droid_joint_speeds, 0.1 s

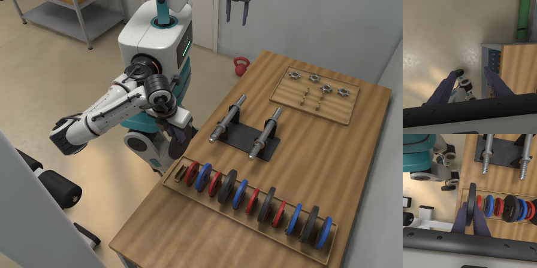R joints 84 109 -48 126 127 -108 -45, 230 -386 223, 7 24 -97, 96 -28 0, 15. L joints 108 103 -83 119 -81 113 -82, 269 480 158, 0 0 -100, 98 -17 0, 75. Torso joints 333. Base. Camera 470 -989 988, -17 63 -76, 97 25 -1

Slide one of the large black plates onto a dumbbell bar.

[-0.24, -0.75, 0.69, 0.18, 0.01, -0.20, 1.66, 1.00, 0.01, -0.02, 0.01, -0.02, 0.01, 0.02, 0.00, 0.42, -0.008, 0.000, 0.000, 0.00]
